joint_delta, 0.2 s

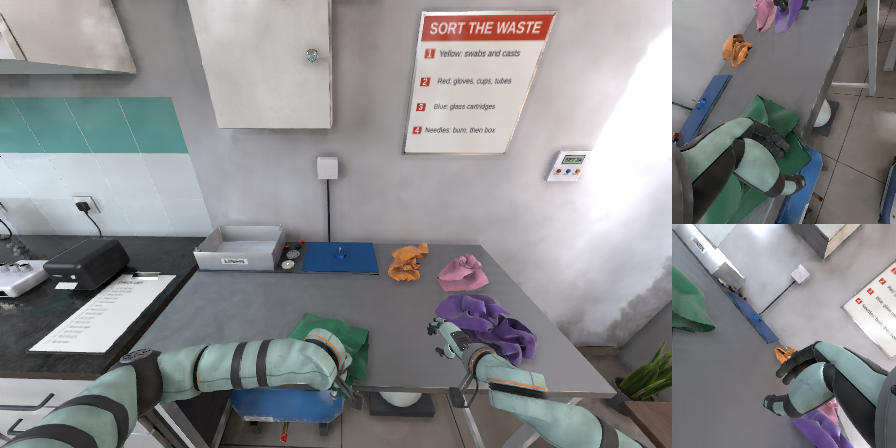R joints 10 56 -30 127 20 -57 69, 450 -235 77, 42 9 -90, 88 18 43, 26, tips 13 20 105, 18 59 105, 3 59 105. L joints 54 29 -69 110 66 -99 93, 373 2 19, -20 9 -98, -89 40 22, 34, tips 13 -16 104, 18 -62 105, 4 -62 105. Torso joints 334. Base. Head 2 27. Camera 107 1 600, 87 2 -50, 3 -100 0

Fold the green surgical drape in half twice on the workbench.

R500500500500500500500501t500499500i500500500 L500500500499502500500501t500500500i499499500m500500500
